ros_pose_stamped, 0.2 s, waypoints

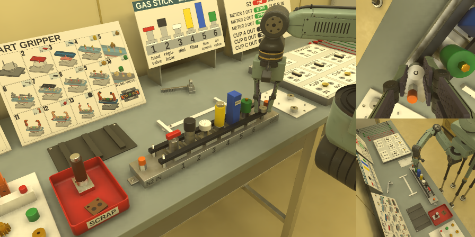R 564 -168 76, 0 0 -100, 83 56 -1, 22. Base. Camera 96 460 526, 69 -47 -55, -58 -81 -4
pose: {position: {x: 0.5640, y: -0.1684, z: 0.0758}, orientation: {x: -0.468, y: -0.883, z: 0.003, w: 0.000}}
gripper: {position: 0.0220}
base: {forward: 0.0000, left: 0.0000, turn_left: 0.000}

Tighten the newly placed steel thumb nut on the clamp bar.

pose: {position: {x: 0.5655, y: -0.1698, z: 0.0758}, orientation: {x: -0.477, y: -0.879, z: 0.003, w: -0.001}}
gripper: {position: 0.0126}
base: {forward: 0.0004, left: 0.0003, turn_left: 0.000}
